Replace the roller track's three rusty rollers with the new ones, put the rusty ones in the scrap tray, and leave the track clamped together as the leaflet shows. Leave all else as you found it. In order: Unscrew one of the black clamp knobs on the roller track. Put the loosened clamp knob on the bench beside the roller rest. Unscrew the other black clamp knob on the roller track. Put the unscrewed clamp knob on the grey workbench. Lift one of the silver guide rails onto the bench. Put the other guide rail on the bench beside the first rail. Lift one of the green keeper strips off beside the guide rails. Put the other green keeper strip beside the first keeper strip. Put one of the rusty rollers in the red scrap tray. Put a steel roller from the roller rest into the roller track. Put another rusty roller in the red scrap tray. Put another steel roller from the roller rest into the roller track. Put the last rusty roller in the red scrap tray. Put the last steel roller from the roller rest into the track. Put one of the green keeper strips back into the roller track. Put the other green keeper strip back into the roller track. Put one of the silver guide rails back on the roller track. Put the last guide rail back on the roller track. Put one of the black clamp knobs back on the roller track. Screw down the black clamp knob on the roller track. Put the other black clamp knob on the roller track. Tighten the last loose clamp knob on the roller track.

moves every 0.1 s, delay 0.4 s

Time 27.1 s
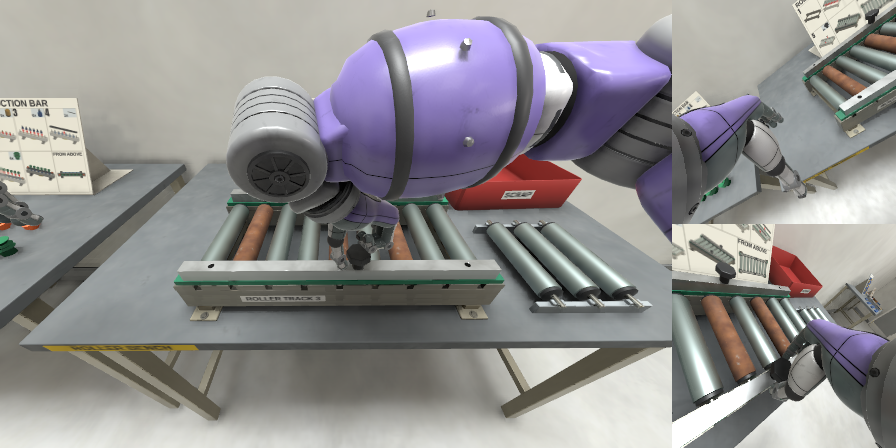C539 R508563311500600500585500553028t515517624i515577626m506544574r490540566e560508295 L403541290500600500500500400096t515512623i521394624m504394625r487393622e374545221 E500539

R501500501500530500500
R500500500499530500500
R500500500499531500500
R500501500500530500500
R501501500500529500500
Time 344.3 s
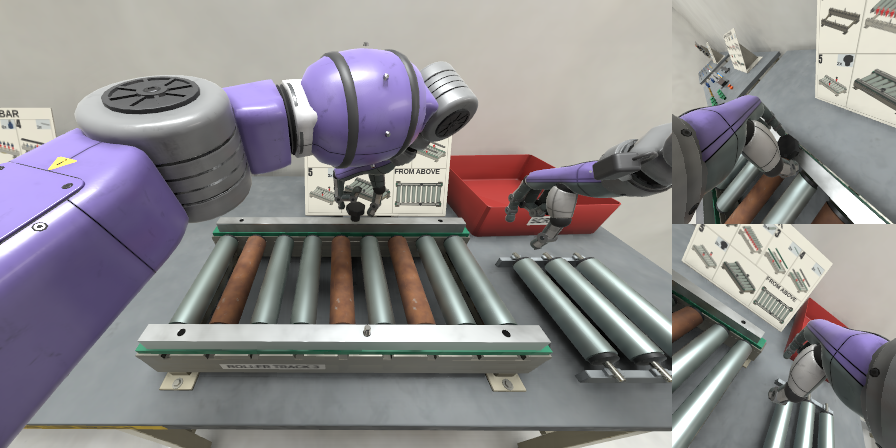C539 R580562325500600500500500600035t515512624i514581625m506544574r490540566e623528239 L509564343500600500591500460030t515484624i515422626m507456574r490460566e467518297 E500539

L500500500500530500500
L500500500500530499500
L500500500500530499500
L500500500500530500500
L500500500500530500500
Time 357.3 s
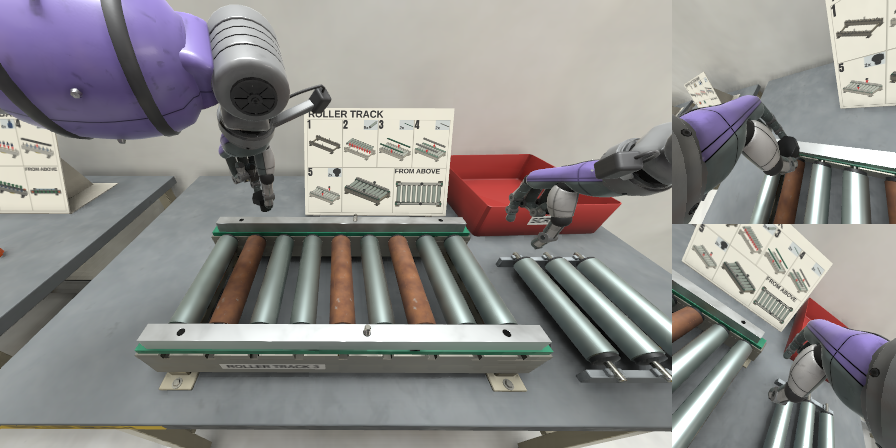C539 R580562325500600500500500600035t515512624i514581625m506544574r490540566e623528239 L464553338500600500559500419021t515479624i515431626m507455563r490457555e413502284 E500539

L473501496500508500500
L472501496500509500500
L472501496500509500500
L473501496500509500500e480508476
L473501497500509500500
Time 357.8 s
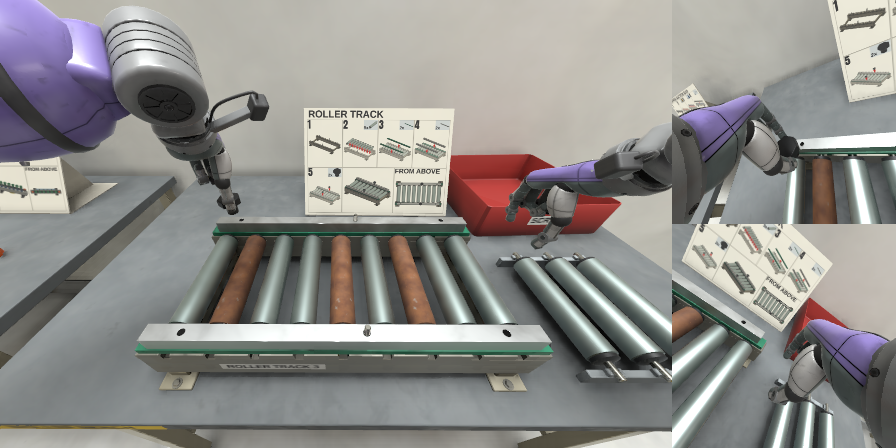C539 R580562325500600500500500600035t515512624i514581625m506544574r490540566e623528239 L449554337500600500544500410021t515479624i515431626m507455563r490457555e397507274 E500539

L474500497500509500500
L474500497500509500500
L472501497500509500500
L473502496500509500500
L474505497500509500500
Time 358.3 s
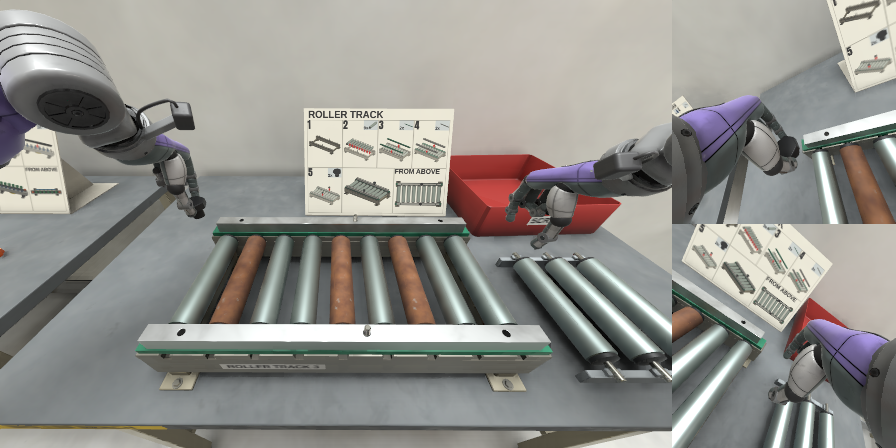C539 R580562325500600500500500600035t515512624i514581625m506544574r490540566e623528239 L434555335500600500528500404021t515479624i515431626m507455563r490457555e385513261 E500539

L475510498500508500500
L480520499500507500500
L483528499500506500500
L486531500500505500500
L489532500500505500500
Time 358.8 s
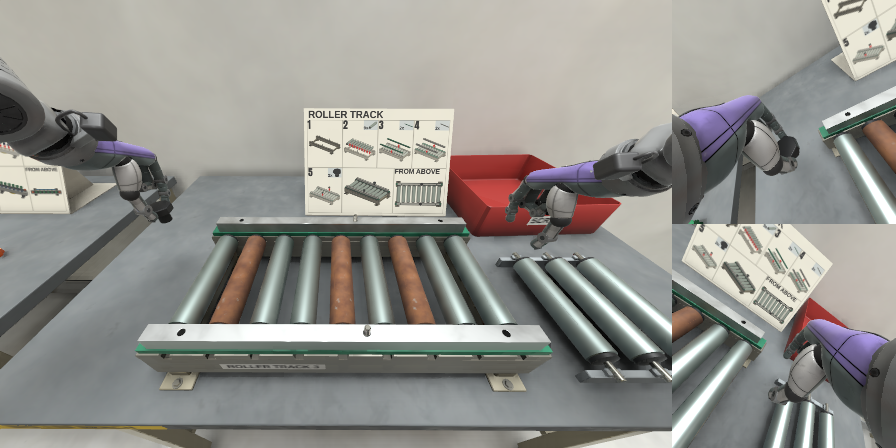C539 R580562325500600500500500600035t515512624i514581625m506544574r490540566e623528239 L419556333500600501511500401021t515479624i515431626m507455563r490457555e378520249 E500539

L492534500
L496535500500501500500
L499532500
L500528499
L500524499
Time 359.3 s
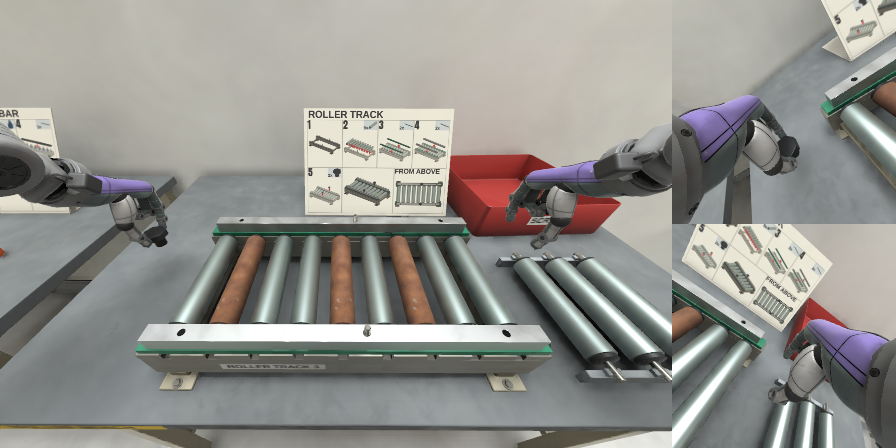C539 R580562325500600500500500600035t515512624i514581625m506544574r490540566e623528239 L411572333500600500500500400021t515479624i515431626m507455563r490457555e375526243 E500539

L500519500
L500513500
L500508500
L500504500
hold
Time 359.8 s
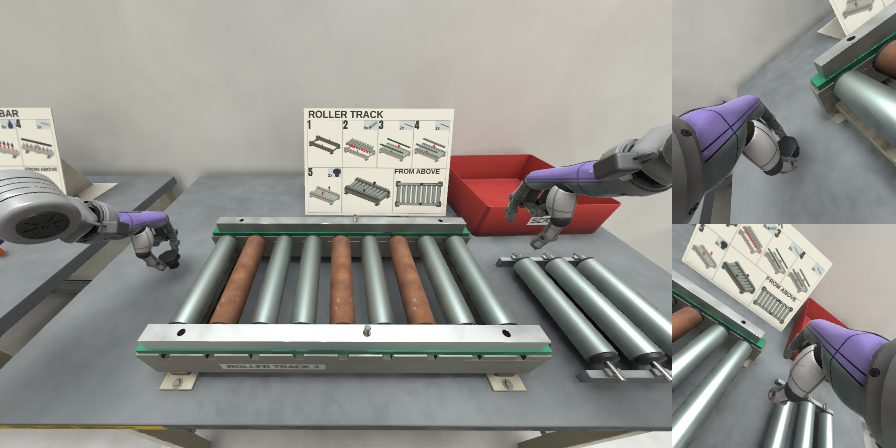C539 R580562325500600500500500600035t515512624i514581625m506544574r490540566e623528239 L410588333500600500500500400021t515479624i515431626m507455563r490457555e375530242 E500539

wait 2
L500500500
L500501500
L500502500
L500502500
L500502500
L500502500
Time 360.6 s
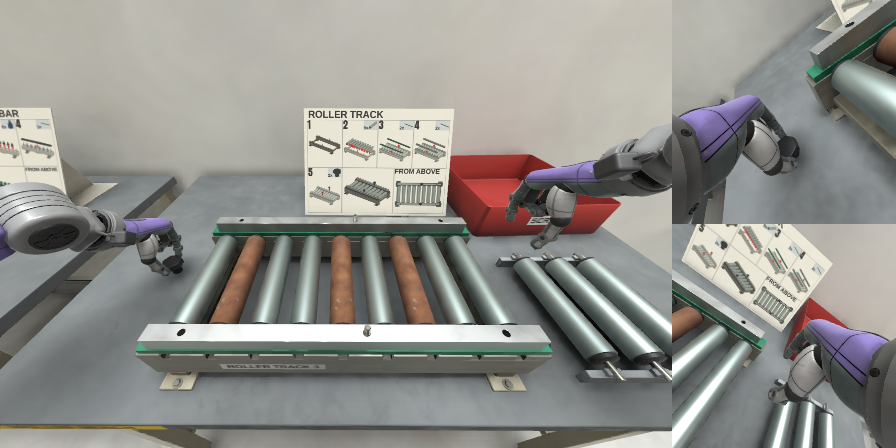C539 R580562325500600500500500600035t515512624i514581625m506544574r490540566e623528239 L410591333500600500500500400021t515479624i515431626m507455563r490457555e375531243 E500539

L500502500
L500502500
L500502500
L500502500
L500502500
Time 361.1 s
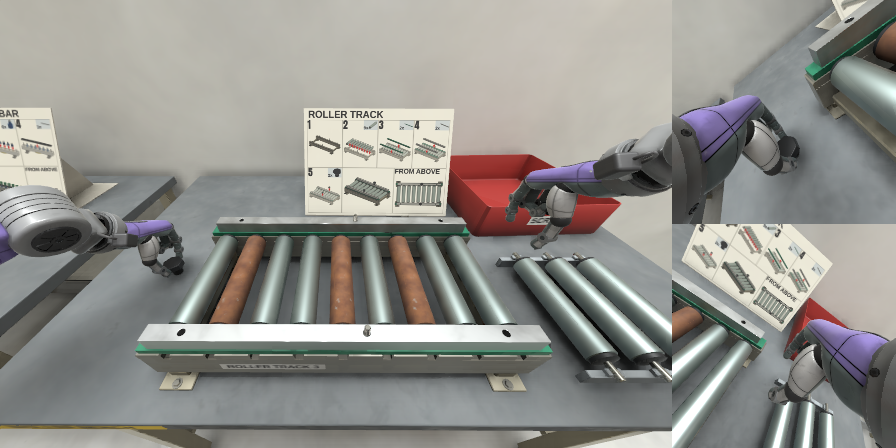C539 R580562325500600500500500600035t515512624i514581625m506544574r490540566e623528239 L410592333500600500500500400021t515479624i515431626m507455563r490457555e375531243 E500539

L500503500
hold
L500500500
hold
hold
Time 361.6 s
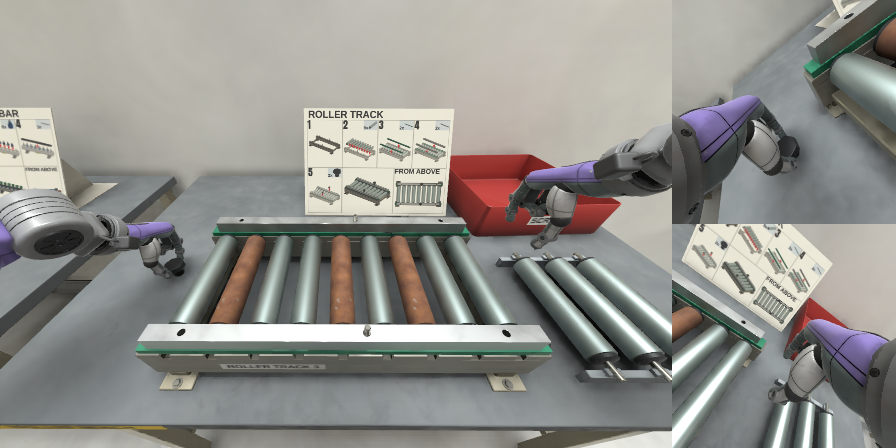C539 R580562325500600500500500600035t515512624i514581625m506544574r490540566e623528239 L410593333500600500500500400021t515479624i515431626m507455563r490457555e375531243 E500539

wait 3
Lt501486497i502514496
Lt500494499i501506499
Lt500501500i500499500
Lt500501500
Lt500502500i500498500
Lt500502500i500498500
Lt500504500i500496500
Lt500507500i500492500m500501505r500502504
Lt500504500m500502507r500503506
Li500496500m500502508r500502508
Lm500500506
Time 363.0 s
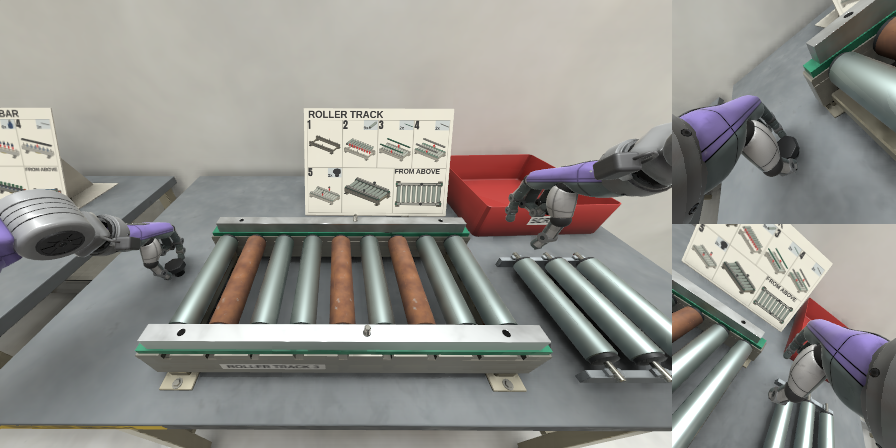C539 R580562325500600500500500600035t515512624i514581625m506544574r490540566e623528239 L410594333500600500500500400026t515482624i515427626m507455563r490457555e375531243 E500539

Lm500499504r500500504
Lr500500503
hold
hold
L499497500m499500501
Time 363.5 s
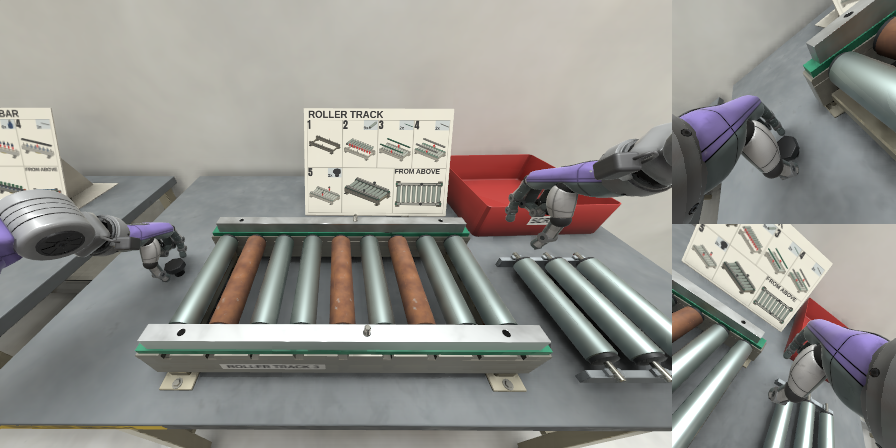C539 R580562325500600500500500600035t515512624i514581625m506544574r490540566e623528239 L410594333500600500500500400033t515486624i515420626m507457572r490459564e375531243 E500539

L499494500
L500491500
L500487500
L500482500
L500478500
L500475500
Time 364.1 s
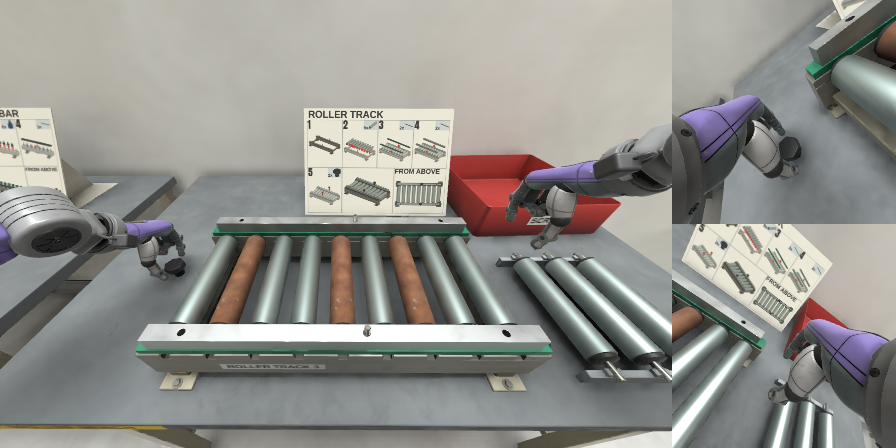C539 R580562325500600500500500600035t515512624i514581625m506544574r490540566e623528239 L410592333500600500500500400033t515486624i515420626m506456574r490460566e375531243 E500539

L500471501500501500500
L500469500
L500468500
L501469500
L504470501
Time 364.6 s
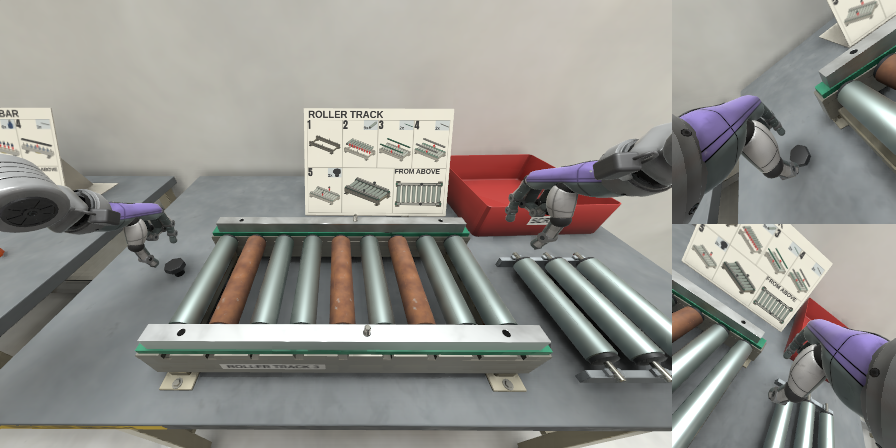C539 R580562325500600500500500600035t515512624i514581625m506544574r490540566e623528239 L410580333500600500500500400033t515486624i515420626m506456574r490460566e374530242 E500539

L510472503
L517478506e505488515
Re500500500 L523485509
L526493510e509490521
L529496511
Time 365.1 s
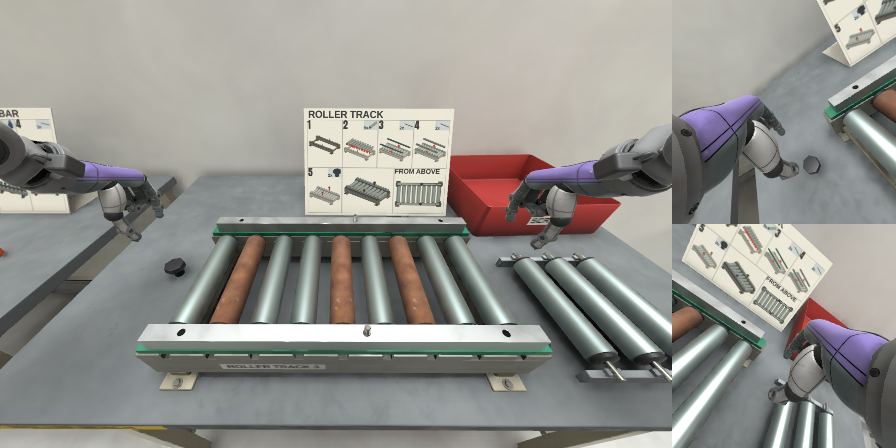C539 R580562325500600500500500600035t515512624i514581625m506544574r490540566e623528239 L411563333500600500499500400033t515486624i515420626m506456574r490460566e375527243 E500539

L530496511
L530501509
L529500509
L529501510e514492521
L529502510
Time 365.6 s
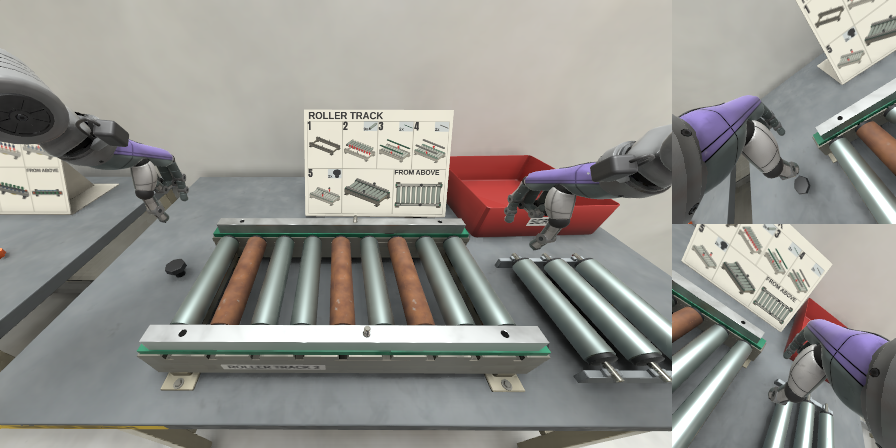C539 R580563325500600500500500600035t515512624i514581625m506544574r490540566e623529239 L425558339500600500499500400033t515486624i515420626m506456574r490460566e379522253 E500539

L525505507
L521508504
L516511502
L511510501
L508508500
